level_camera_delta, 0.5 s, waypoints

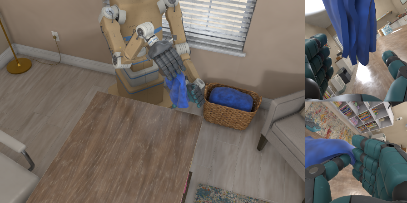R 117 992 1130, 58 53 -62, 1 -77 -64, 0, tips 0 -25 177, 43 2 183, 14 2 183, -14 2 183, -43 1 183. L 196 1250 1158, -39 -34 -86, -82 55 15, 118, tips 0 73 181, 43 -71 184, 14 -71 184, -14 -71 184, -43 -71 184. Camera 2145, 0 73 68, 100 0 0

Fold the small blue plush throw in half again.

R500500500500500500499t500517494i500491496m500491496r500491496l500492496 L503497500500500500501t500501500i500500500m500500500r500500500l500500500
